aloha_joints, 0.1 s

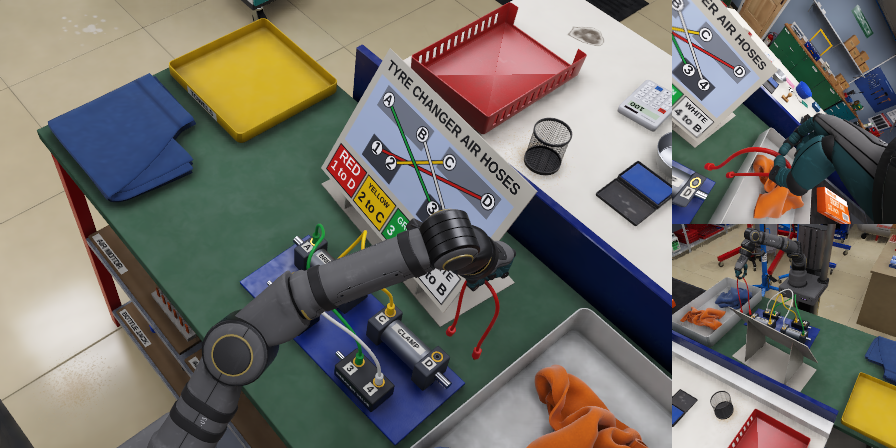R joints 156 -45 97 48 -119 -78 160, 605 -73 328, -1 -4 -100, 99 -15 0, 0, tips 15 30 91, 16 45 92, 6 38 53. Torso joints 529. Base. Camera -12 -401 1315, 41 44 -80, 77 -64 4
[2.718, -0.794, 1.698, 0.831, -2.072, -1.367, 2.795, 0.00, 0.015, 0.030, 0.091, 0.016, 0.045, 0.092, 0.006, 0.038, 0.053, 0.529, 0.000, 0.000, 0.000]

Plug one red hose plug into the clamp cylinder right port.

[2.718, -0.794, 1.698, 0.830, -2.072, -1.368, 2.795, 0.00, 0.015, 0.038, 0.087, 0.017, 0.038, 0.088, 0.006, 0.037, 0.053, 0.529, 0.000, 0.000, 0.000]
